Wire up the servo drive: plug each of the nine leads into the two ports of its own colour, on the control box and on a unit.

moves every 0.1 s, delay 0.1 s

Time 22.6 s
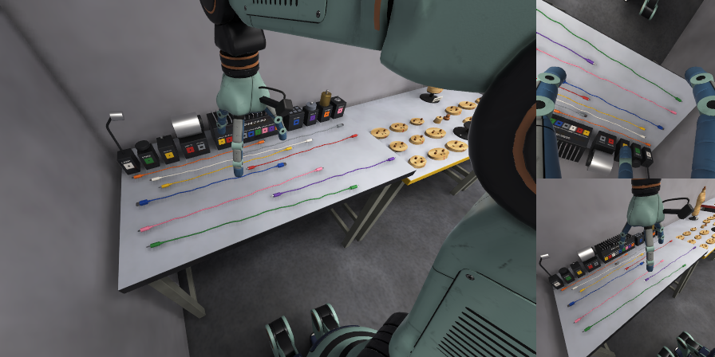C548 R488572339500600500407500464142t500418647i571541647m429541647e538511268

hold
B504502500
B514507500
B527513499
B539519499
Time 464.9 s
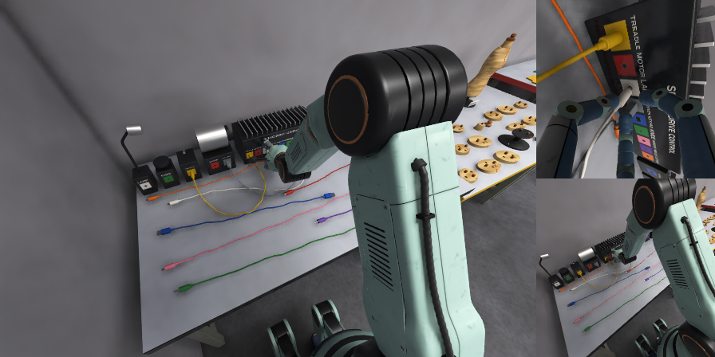C548 R503635402476552582550434556025t500483647i523513647m485509646e531531304

hold
R499501499
hold
R499503499500500499500
R500504499
R500504499
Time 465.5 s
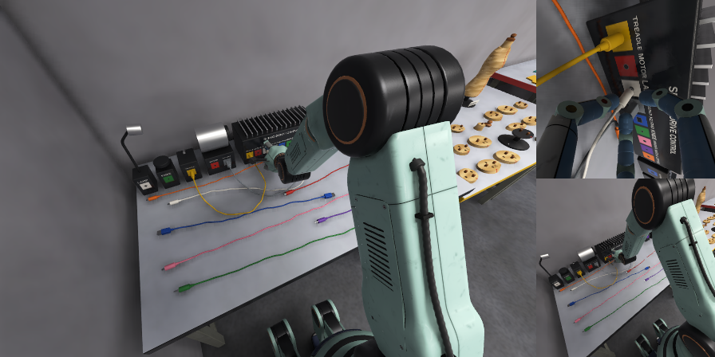C548 R503636401477552582549434556025t500483647i523514647m485509646e531531304

R501503500
R501503500
R501503501
R501503500
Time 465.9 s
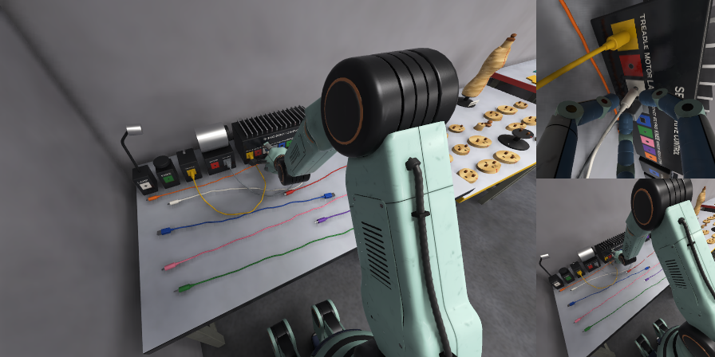C548 R503638401477552582549433556025t500483647i523514647m485509646e531532305

R501502500
hold
hold
Rt500509500m508495500
hold
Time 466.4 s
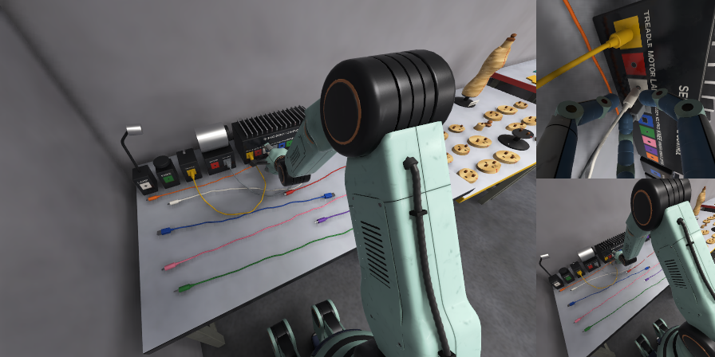C548 R503638401477552582549433556025t500483647i523514647m485509646e531532305

hold
Rt500504499
Rt500505498m506496498
Rt500507497m508495497
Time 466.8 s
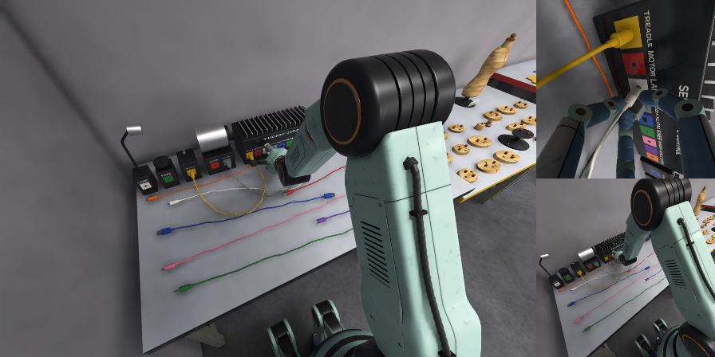C548 R503638401477552582549433556016t500490647i523514647m491506648e531532305

Rt500509497m510493496
Rt500509496m511492494
Rt500510495m512490492
Rt500510494m513489491
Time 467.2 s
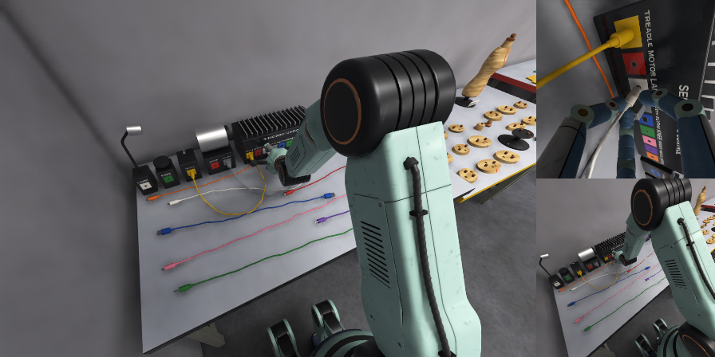C548 R503638401477552582549433556015t500492647i523514647m492506648e531532305

hold
hold
R499501500
R498501500
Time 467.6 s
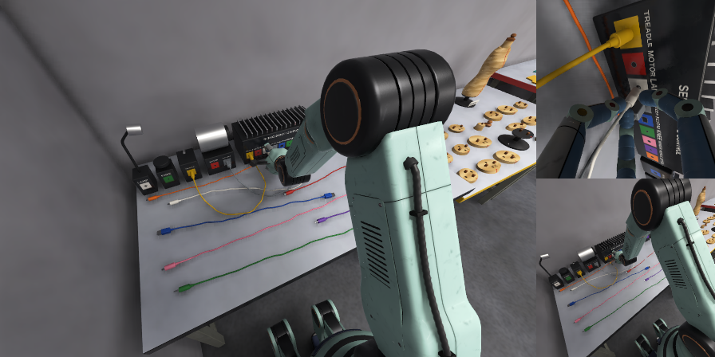C548 R503638401477552582549433556014t500492647i523514647m492506648e531532305

R497500500
R497499501t500501500m501497499
Rm502496497
R498499501m503494496
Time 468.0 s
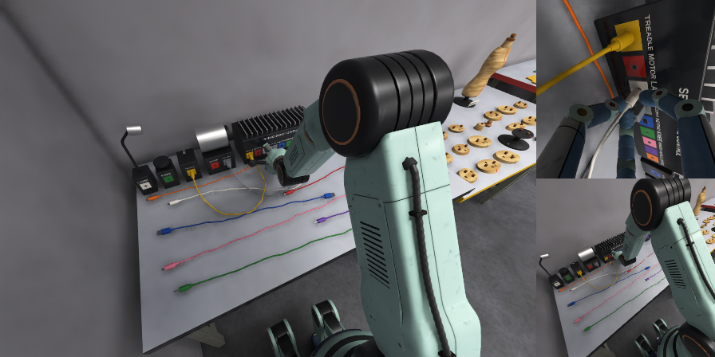C548 R502638401477552582549433556015t500491647i523514647m491506648e530532305

Rt500503498m506493494
Rt500504497m508492494
Rt500506496m510492494
hold
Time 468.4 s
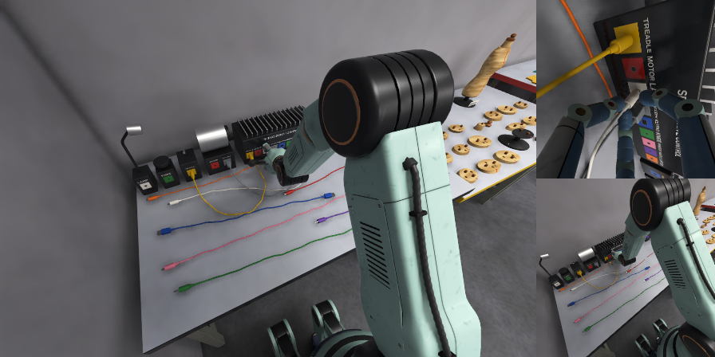C548 R502638401477552582549433556015t500490647i523514647m491504646e530532305

Rt500503500i492495500m503500501
Rt500505500m504500501
Rt500507499m505499500
Rt500508497m508497498
Rt500508496m509494496
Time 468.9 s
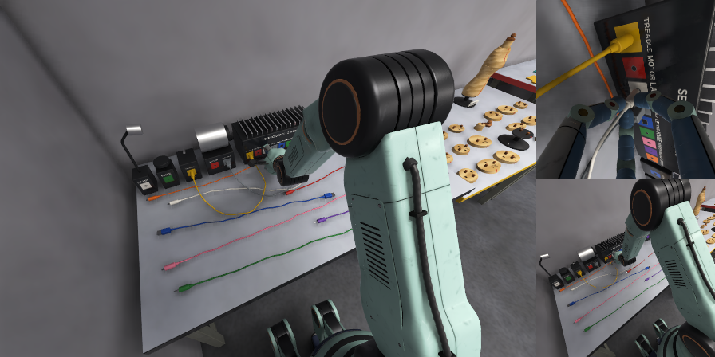C548 R502638401477552582549433556010t500491648i516509647m491507649e530532305

Rt500507495m510491493
Rt500506494m509489493
hold
hold
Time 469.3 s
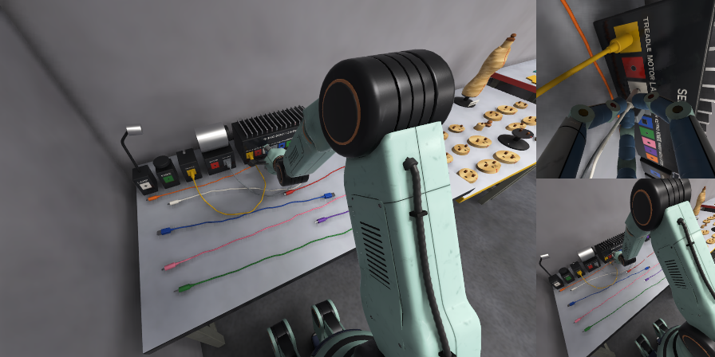C548 R502638401477552582549433556008t500493646i515509647m492507648e530532305

hold
R499501501
hold
R499500502
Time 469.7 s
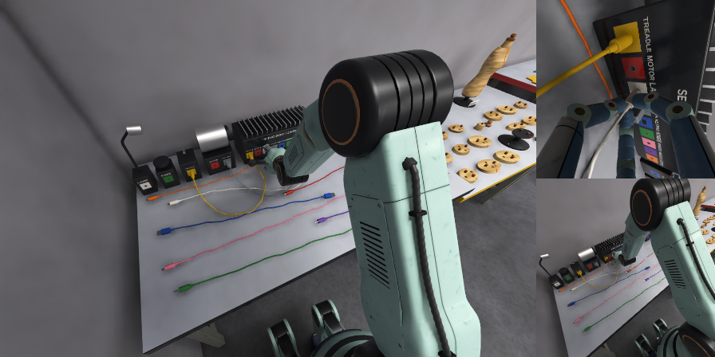C548 R502638401477552582549433556008t500492646i515509647m492505648e530532305

R499500503
R498500503
R498500503
hold
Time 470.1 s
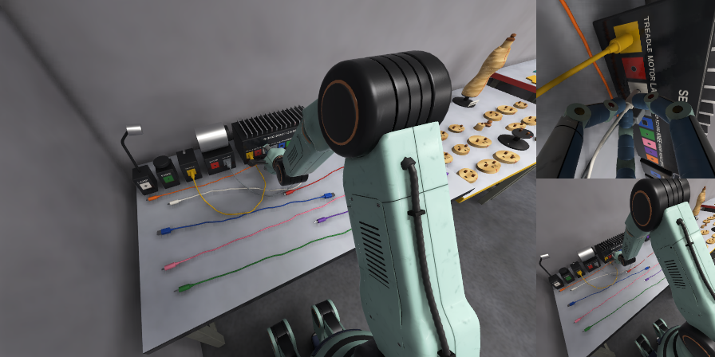C548 R502638402477552582549433556008t500491645i515509647m492505648e530533306

hold
R498500504
hold
R498499505t500501502m502499498
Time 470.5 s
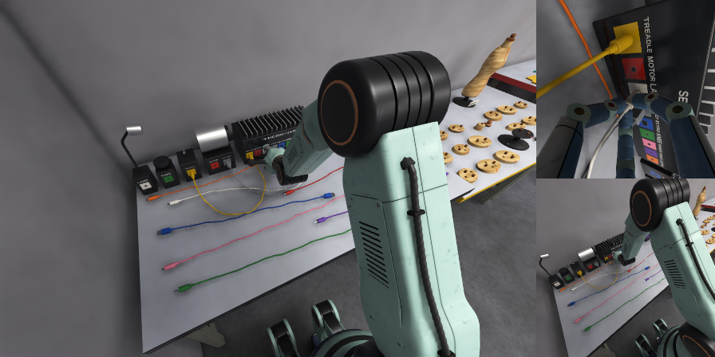C548 R502639402477552582549434556008t500492645i515509647m492504648e530533306

R498499505t500501503m503499497
R498499505t500502503m505499496
R498499505t500504501m506500497
R498499505t500506499m508501498
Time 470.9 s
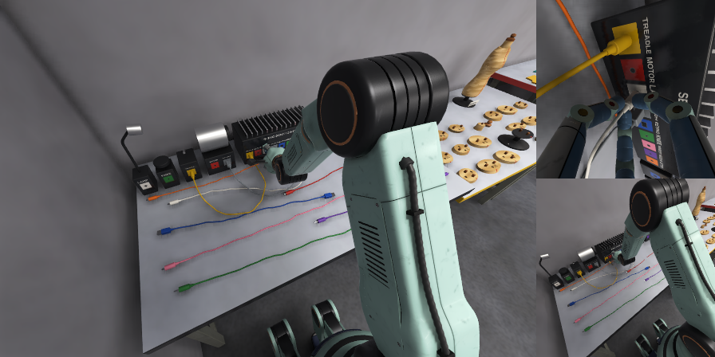C548 R501639403477552582549434556009t500490649i515509647m491503646e530533306

Rt500508495m508501499
hold
hold
Rt500502496i499499499m500500501
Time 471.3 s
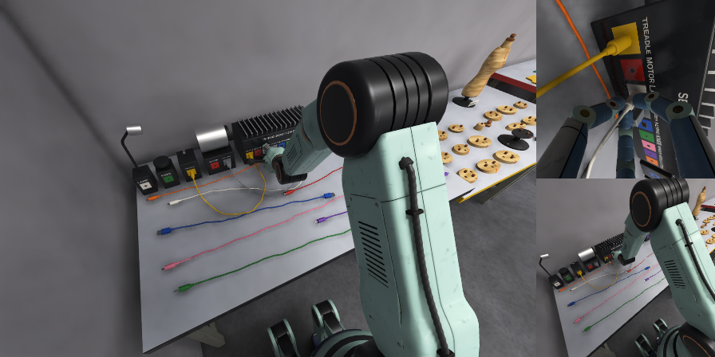C548 R501639403477553582549434556008t500491649i516509647m493504646e530533306

Rt500503495i498499499
R498499505t500504494i497499498
R498499505t500507494i497499498m502502501
R498499505t500509496i497500499m503503501
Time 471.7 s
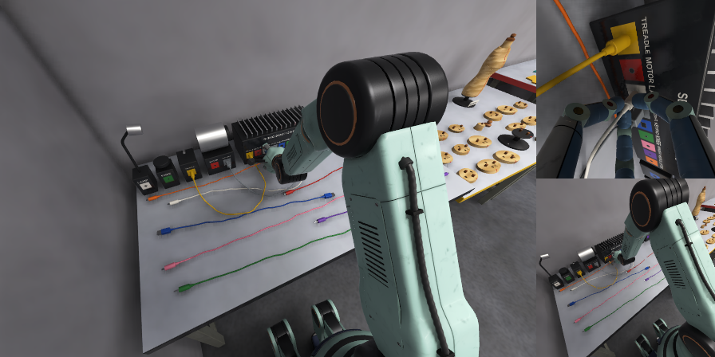C548 R501638403477552582549434556009t500489646i515508646m492502646e530533306

R498499505t500511498m505505501
Rt500501503i501499501m504500498
R498498505t500499504i502497501m507498495
Rt500497504i502495501m508497494
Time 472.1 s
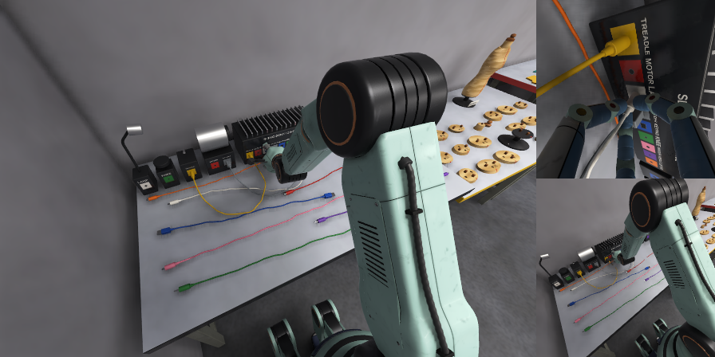C548 R501638403477553582549434556009t500493646i514511646m490506649e530533306

Ri502495501m510497493
Rt500504499i500497501m514498493
Rt500507495i497500500m516499493
Rt500508492i495503498m518499493
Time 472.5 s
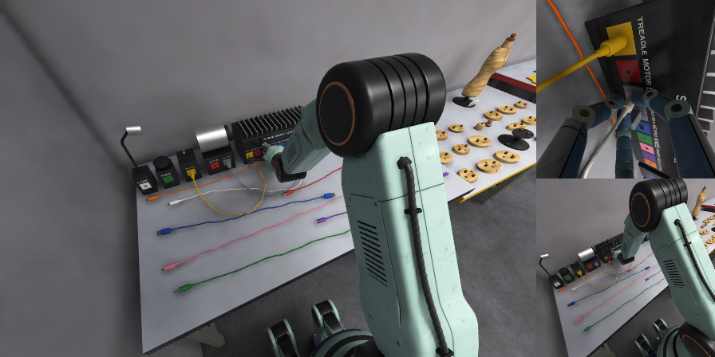C548 R501638404477552582549434556011t500489650i518506648m491503646e530533306

Rt500502497i497503498m502501501
Rt500504497i495504497m503501501
Rt500506497i493505496m504500501
R499499500t500508496i492505496m507499499
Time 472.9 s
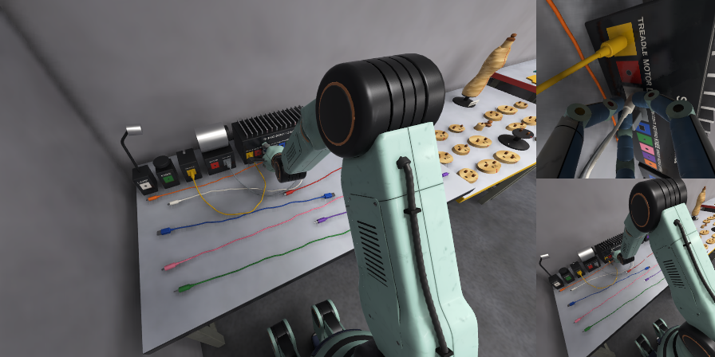C548 R501638404477552582549433556011t500489647i517508647m491505648e530534306

R499499499t500510496i493502498m509498497
R500499498t500512496i496498501m511497494
R500499497t500512496i500492503m510497494
Rt500501499i504494501m502498497
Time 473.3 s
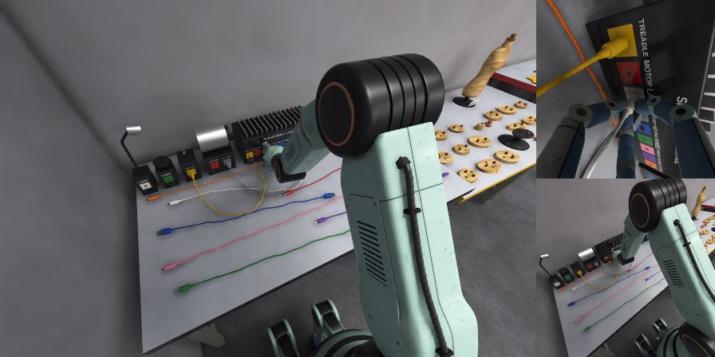C548 R501639404477552582549433556009t500491647i512514645m491506649e530534306

Ri506489500m502496496
Rt500501497i508486499m503494496
Rt500504496i507486498m506494494
Rt500492498i508497499m499498497
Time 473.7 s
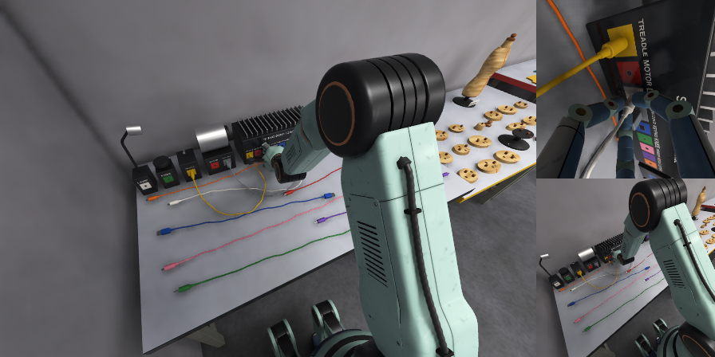C548 R501638404477552582549433556011t500490647i518505647m490505648e530533306

Rt500490497i503507501m496501498
Rt500489496i500510501m494504499
Rt500491501i498508501m495507501
Rt500497503m497508503
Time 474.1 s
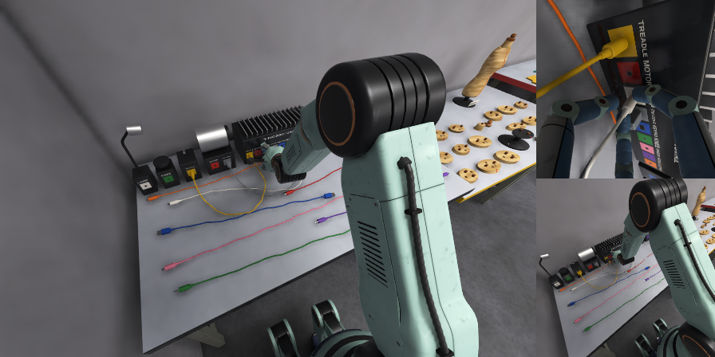C548 R501638404477552582549433556023t500481643i523505647m486505645e530533306

Rt500501504i500503500m500503502
Rt500504502i500503500m502499501
hold
Rt500502500i500502500m501498499
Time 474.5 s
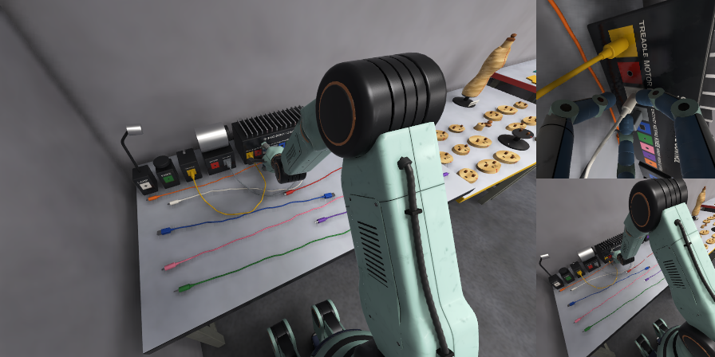C548 R501638404477552582549433556027t500479647i522510647m484510648e530533306

hold
hold
R501500499
R502499498
R502498497
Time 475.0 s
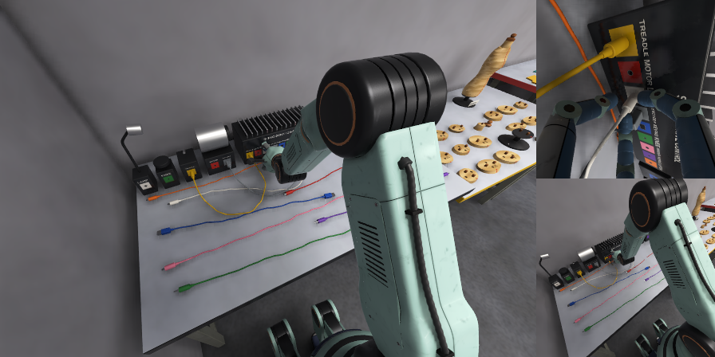C548 R501638403477552582549433556025t500481647i522512647m485508647e530533306

R502498496
R502499496
R502501497
R501501498
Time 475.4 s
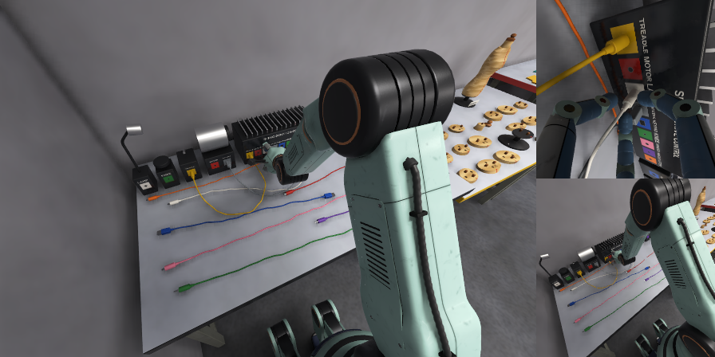C548 R502638402477552582549433556025t500481647i522512647m485508647e530532305

hold
hold
Rt500508500i495497500m505498500
hold
Rm504498500
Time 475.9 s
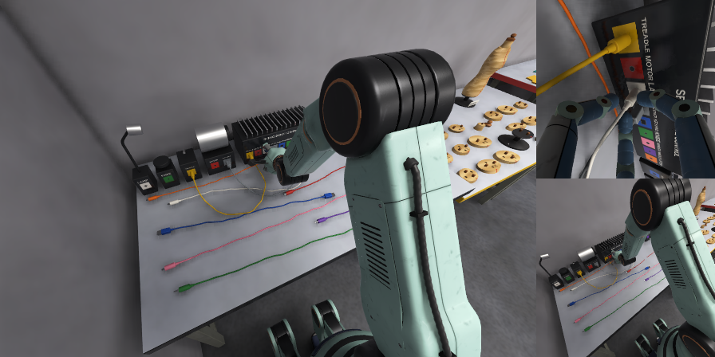C548 R502638401477552582549433556020t500484647i520511647m487508647e531532305

hold
hold
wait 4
R500500500501499501500
R501501501502499502500
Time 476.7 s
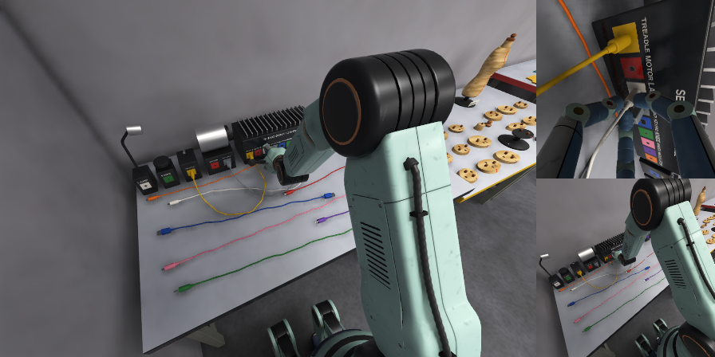C548 R502638401477552582549433556013t500489647i517509647m490506647e531532305

R502502500504499503500
R501501499506498505500
R501501499507497506500
R502501499508496507500
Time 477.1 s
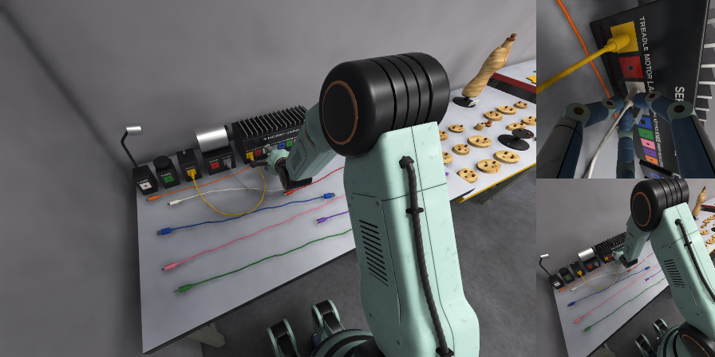C548 R502638401473546584551433553013t500488647i517509647m490506647e531534307

R502502499509496508500
R501502499508496508500
R501502500507497506500
R501501500506498505500
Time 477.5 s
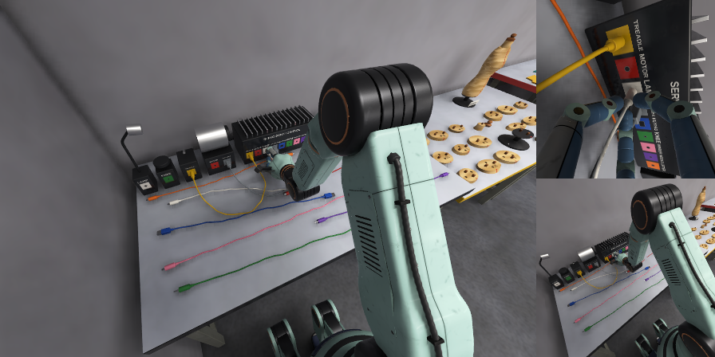C548 R503638401463532587556433548013t500488647i517509647m490506647e532538312

R500501499504498504500
R500501499502499502500
hold
R500500500501500500500
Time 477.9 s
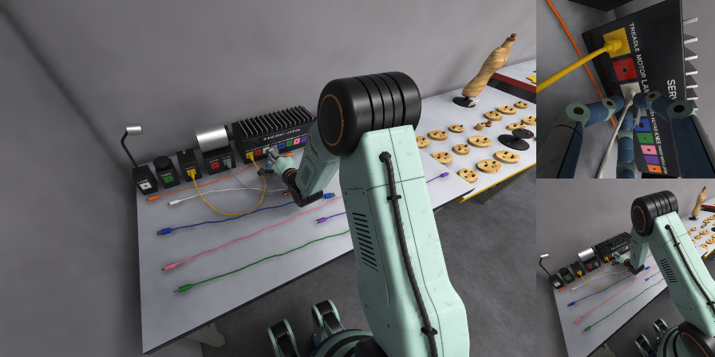C548 R503638401460525588559433546013t500488647i517509647m490506647e533542315

hold
hold
Rt500504500i491495500m503498500
Ri489494499
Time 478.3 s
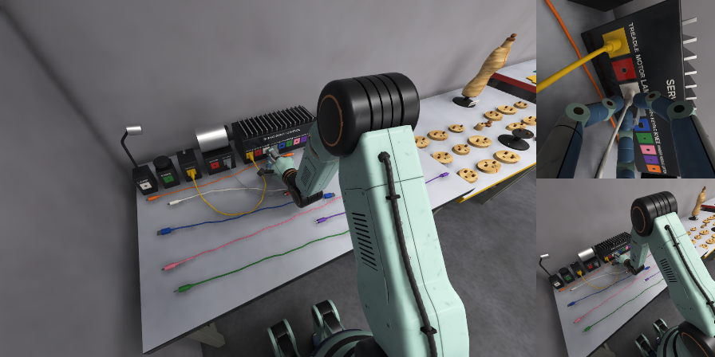C548 R503638401460524588559433545012t500489647i516509647m490506647e533542316

hold
Rt500503498m503498499
Ri494497497m504498498
Rt500504497i492496495m506497498
Rt500505496i489494493m507496497
Rt500506496i487494492m508496497
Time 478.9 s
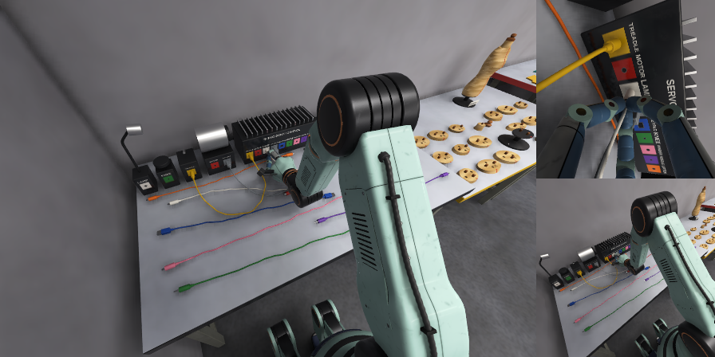C548 R503638401460524588559433545002t500491647i508504647m492505647e533542316

Rt500507497i486493491m509496496
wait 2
R500500501
R500500502
R499500503
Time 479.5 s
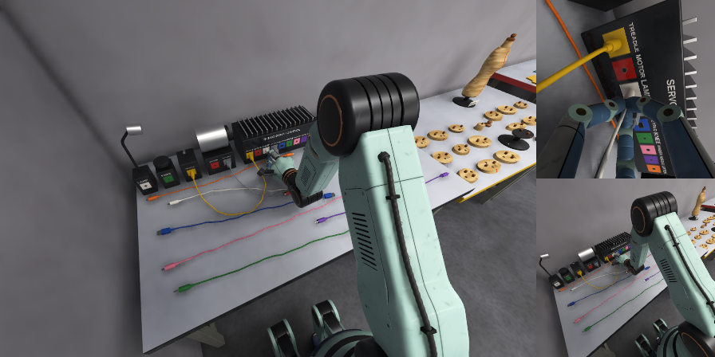C548 R503638401460524588559433545002t500491647i507504646m492504648e533542316

R498500504
R498501505t500501500i497499499m501500499
R497501506t500502500i496498498m502500498
R497501506t500503500i494498498m504500497
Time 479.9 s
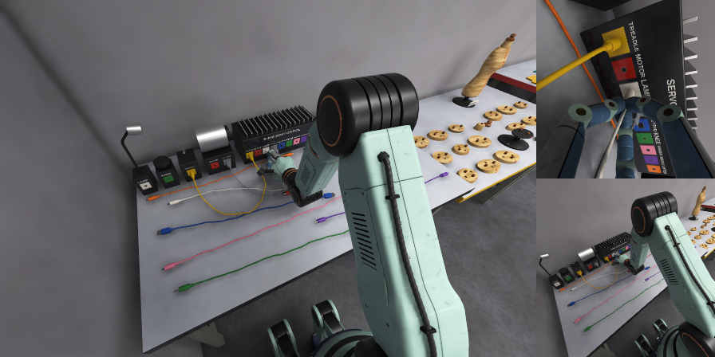C548 R503639402460524588559433545002t500491647i507504646m492504647e532542316

Rt500505498i494498498m507500496
Rt500507497m510499496
Rt500508495i496498499m513499495
R498500504
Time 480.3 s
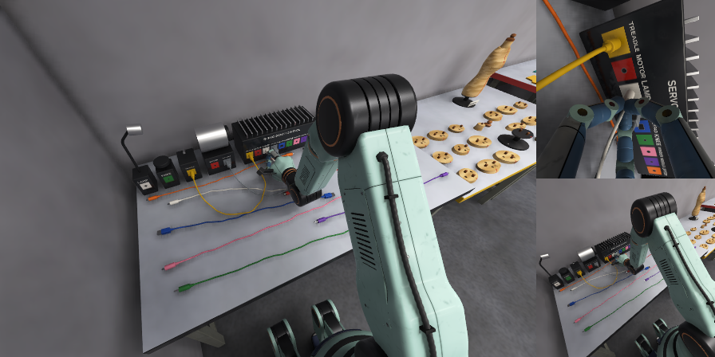C548 R502639402460524588559433545001t500491648i504503645m490505647e532543316

hold
hold
R497501505
hold
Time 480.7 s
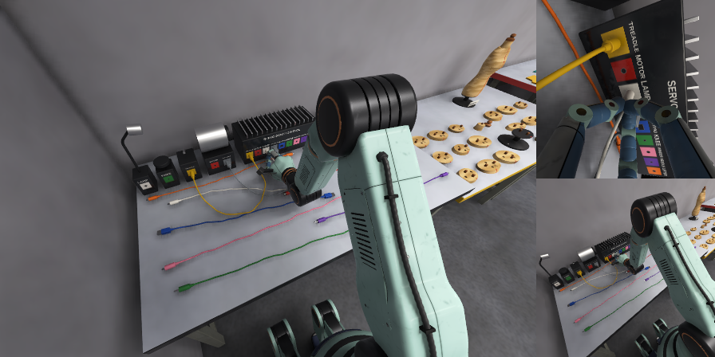C548 R502639402460524588559433545000t500491647i503503644m494508647e532543316

R496500506t500501500i503501502m499494500
R495499506t500502500i505501503m498491500
R495499507t500503499i507502503m498487499
Rt500506498i512505506m500486498
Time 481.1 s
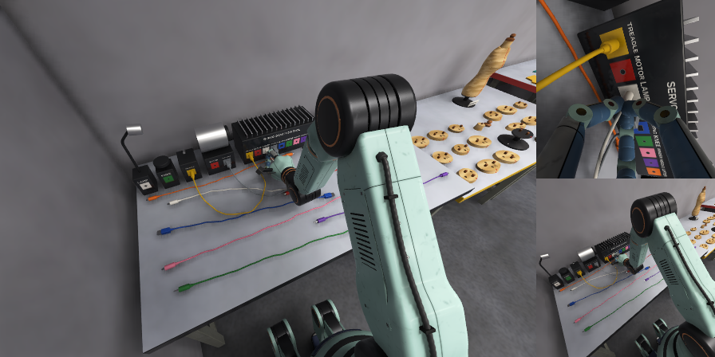C548 R502638403460524588559433545000t500490648i502501643m492506647e532543316

Rt500508496i515508507m502486497
R496501506t500511495i518511509m503486496
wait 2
R496501508
hold
R496501509t500503498i504504503m502499498
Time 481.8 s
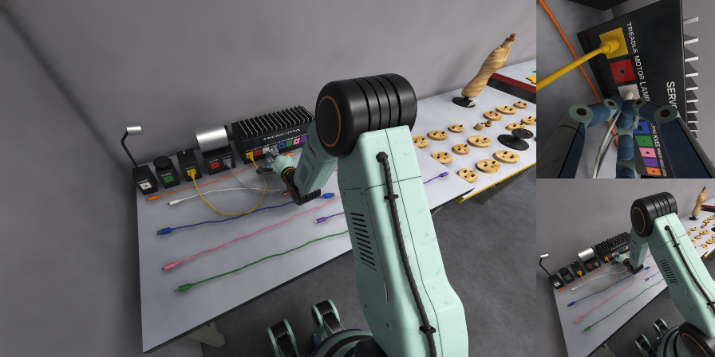C548 R502638403460524588559433545000t500490648i503500643m492504648e532542317

R496501510t500505497i506506505
R496500511t500508495i509509506m504499496
Rt500510494i512511508m505497496
Rt500511494i514512508m507495496
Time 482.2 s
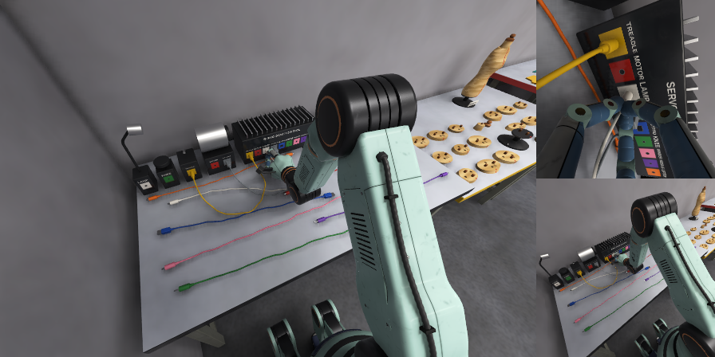C548 R502638404460524588559433545000t500490647i501501642m491506647e532542317

Rt500512495i516513509m509493497
hold
hold
Rt500501500i506502505m502495499
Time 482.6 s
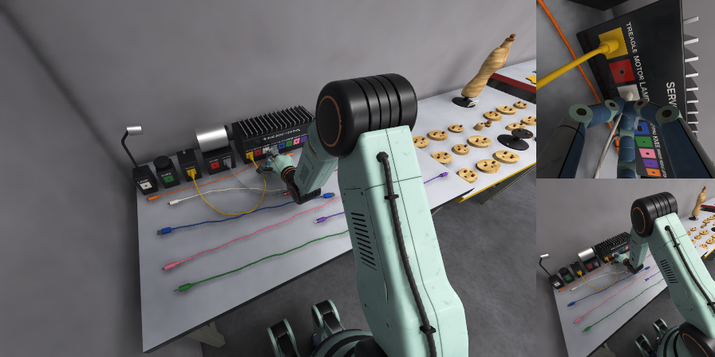C548 R502638404460525588559433545000t500492647i502502642m492507647e532542317

Ri507501505m503492498
R495501511i508501506m504489498
R495501512t500503498i510503506m505489497
R494502512t500506497i512505507m506489496
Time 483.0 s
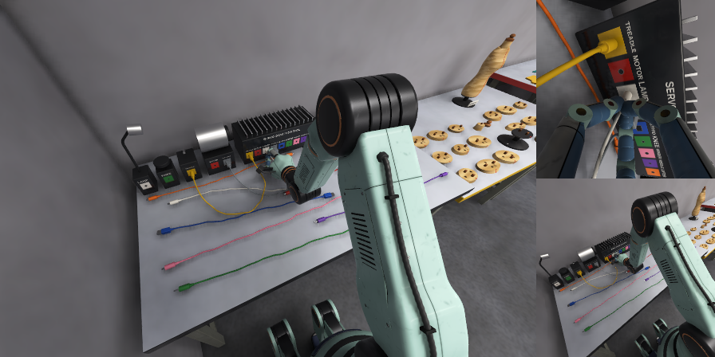C548 R502638404460524588559433545000t500489648i502500642m492505647e532542317

R493502513t500510495i514509508m507489495
hold
hold
R495502510
R496502507
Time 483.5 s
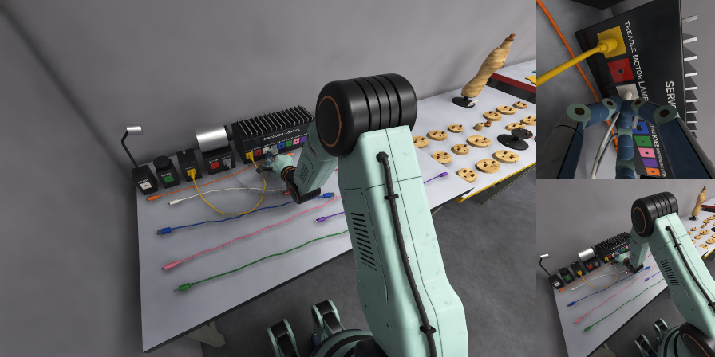C548 R502638404460525588559433545000t500489648i502499642m492504647e532542317

R497502505
R498501503
R499501501
R499502500
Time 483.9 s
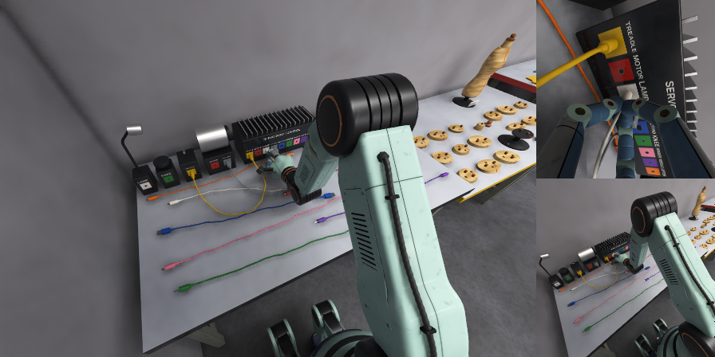C548 R502638403460524588559433545000t500489647i503500643m492505648e532542316

R500502499t500505499i505505503m505491496
Rt500507498i507507504m504493497
Rt500509497m503495498
R501501499t500511495i499500500m503496498
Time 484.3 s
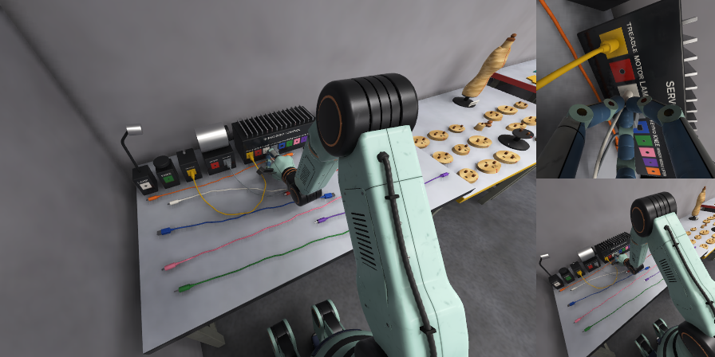C548 R502638402460524588559433545004t500490648i508506647m492505648e533542316

Rt500512493i497497498m502497498
Rt500512491m502497498
hold
hold
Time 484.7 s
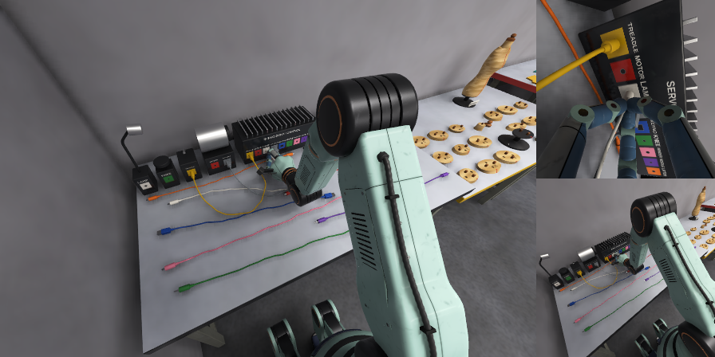C548 R502638402460524588559433545002t500494645i507505646m492509649e533542316

Rt500489501i510505500m494498498
Rt500486500i510504500m487498499
Rt500487499i511505501m485495499
Rt500490500i507503501m492498499
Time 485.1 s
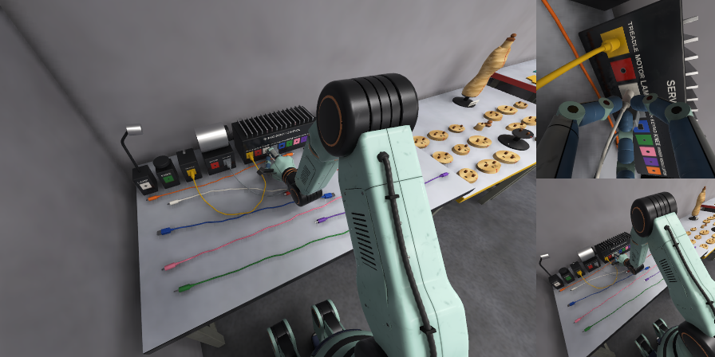C548 R502638402460524588559433545017t500484645i514509646m486506647e533542316

Rt500498502m503501500
Rt500502502i502501500m507502500
hold
Rt500503501m505501500
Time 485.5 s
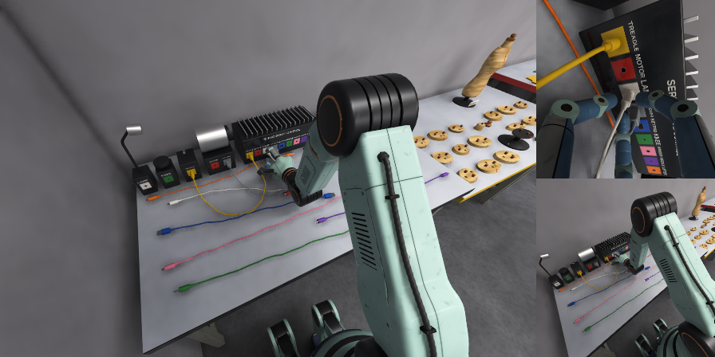C548 R503638402460524588559433545023t500481646i519511647m484505647e533542316

hold
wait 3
R500500500m501501500
R500500499
hold
